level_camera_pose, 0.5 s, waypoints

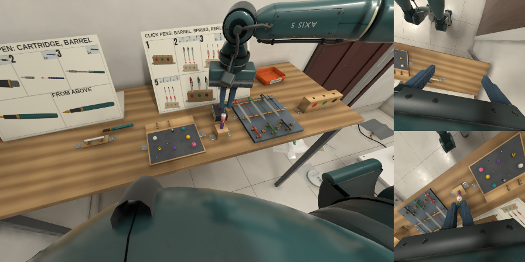R 87 318 368, 0 100 0, -100 0 5, 12. L -428 190 93, 0 100 0, -96 0 -28, 110. Base. Head -16 51. Camera 477, 0 77 63, 100 0 0
R522580342500600500400500505012 L393547273500600500404500472110 B500500500 E500500

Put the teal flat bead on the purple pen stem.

R522581342500600500400500505000
